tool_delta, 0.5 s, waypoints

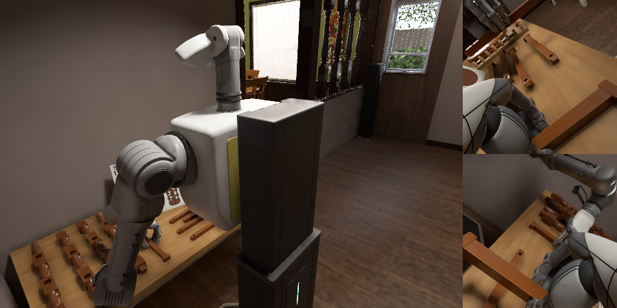R -143 690 1080, 0 100 0, -70 1 -71, 14, tips 16 33 134, 25 64 135, 7 63 135, -11 63 131. L -378 794 922, -1 100 -1, -73 -1 -68, 20, tips 15 -29 134, 24 -66 136, 6 -65 135, -11 -65 132. Base. Camera 1411, -2 39 92, 100 4 0

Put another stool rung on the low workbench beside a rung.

R500500500500500501486t496529489i498484494m499490495r500496499 L500500500500500500535t497515500i501480500m500479500r500479499 B500500500
